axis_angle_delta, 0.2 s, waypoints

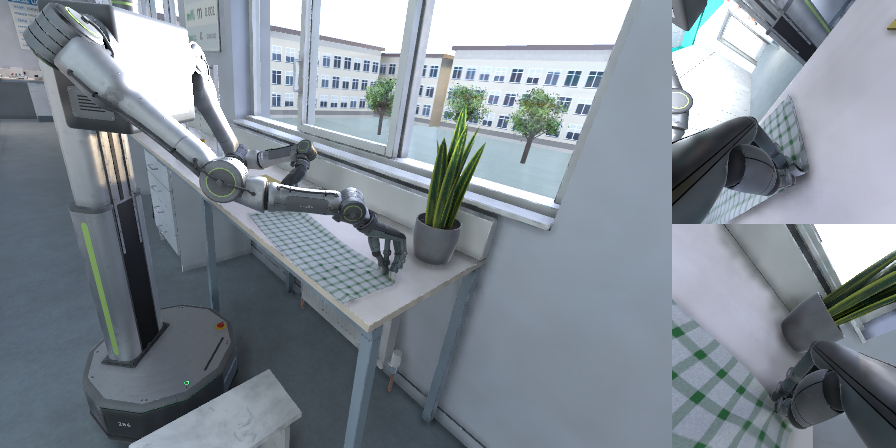R 868 -149 875, 26 -19 -95, 74 67 7, 0, tips 15 48 148, 26 58 149, 3 58 149, -14 57 144, -33 60 130. L 497 267 878, 27 -21 -94, 61 79 0, 0, tips 19 -51 149, 25 -66 151, 4 -56 149, -15 -57 145, -33 -60 130. Camera 738 -1000 1380, -4 91 -41, 99 8 9

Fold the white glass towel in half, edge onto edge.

right position: 0.7 0.7 0.1; rotation: 0.17 -0.99 -0.01 1.7; thumb: 0.8 4.1 -2.1; index: -0.4 -2.3 -1.2; middle: 0.2 -1.2 -0.7; little: 0.0 0.0 0.0
left position: 0.7 0.6 0.0; rotation: -0.04 0.06 -1.00 1.0; thumb: 0.1 -2.3 -0.8; index: -0.1 1.8 -0.6; middle: 0.1 0.5 -0.3; ring: 0.0 0.0 0.0; little: 0.0 0.0 0.0
